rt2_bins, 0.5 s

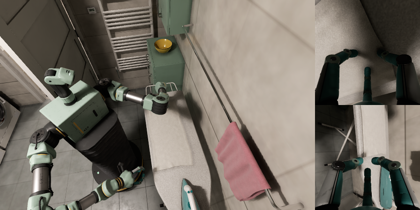R 477 -17 976, 23 78 -58, 86 12 50, 25, tips 0 -20 146, 17 10 147, -18 10 146. L 264 508 898, 0 0 -100, -71 70 0, 53, tips 0 35 147, 30 -17 146, -30 -17 146. Camera 746 -144 2005, -38 47 -80, 81 58 -4

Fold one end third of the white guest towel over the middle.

0 128 128 128 128 128 128 210 128 128 128 128 128 128 128 128 128 128 128 127 128 128 128 159 128 128 128 128 128 128 128 128 128
